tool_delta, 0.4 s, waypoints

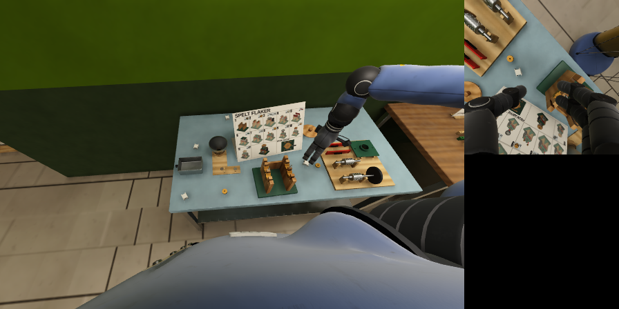R 377 667 435, 0 100 -1, -70 -1 -72, 55, tips 0 -40 176, 15 38 178, -15 38 178. Base. Camera 898, 0 84 54, 100 1 0

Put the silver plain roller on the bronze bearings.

R545428505501499467509t500496500i500504500m500504500 B500500500
